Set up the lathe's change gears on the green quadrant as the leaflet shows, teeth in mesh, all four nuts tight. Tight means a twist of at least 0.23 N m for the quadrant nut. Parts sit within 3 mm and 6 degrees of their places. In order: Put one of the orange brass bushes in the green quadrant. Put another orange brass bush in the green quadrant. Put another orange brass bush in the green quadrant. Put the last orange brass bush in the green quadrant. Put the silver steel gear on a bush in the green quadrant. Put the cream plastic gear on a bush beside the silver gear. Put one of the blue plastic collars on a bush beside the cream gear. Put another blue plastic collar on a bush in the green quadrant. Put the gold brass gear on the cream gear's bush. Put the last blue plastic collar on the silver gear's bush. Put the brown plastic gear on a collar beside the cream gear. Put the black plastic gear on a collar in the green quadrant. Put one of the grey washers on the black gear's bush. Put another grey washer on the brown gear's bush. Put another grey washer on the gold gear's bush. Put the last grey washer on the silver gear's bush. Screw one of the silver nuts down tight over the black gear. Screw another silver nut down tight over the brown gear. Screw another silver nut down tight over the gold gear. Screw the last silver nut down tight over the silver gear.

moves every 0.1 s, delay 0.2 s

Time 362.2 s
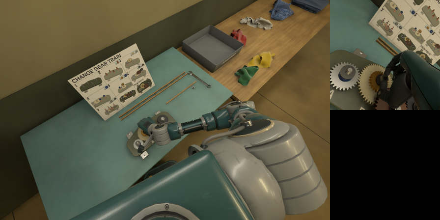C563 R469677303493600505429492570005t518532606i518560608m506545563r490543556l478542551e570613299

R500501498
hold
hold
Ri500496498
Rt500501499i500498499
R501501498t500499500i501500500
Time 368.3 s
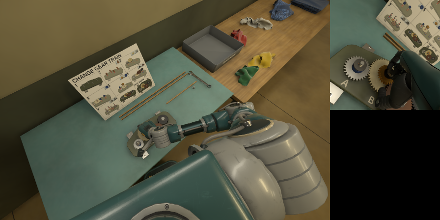C563 R472678298499600500428500570029t516518607i516580609m506544574r490540566l478539559e571614298

Ri500496499
R500500499i500496499
Ri500495498
R504500501i500494498
R509500502500501499500
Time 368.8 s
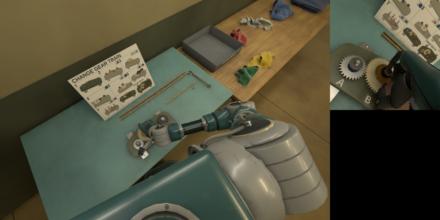C563 R473678298499600500429500570029t516518607i515580608m506544574r490540566l478539559e571613298

R512500501i500494499
R511500497i501493499
R509500492
R507500487i500495498
R504500485
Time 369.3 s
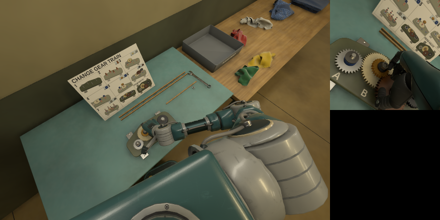C563 R477678299500600500429501571027t516518607i516576607m506544574r490540566l478539559e574611297

R499500484e500502497
R493502486i499500501e494505499
R488503490i499501501
R485503498i499502502
R485504505i499503502
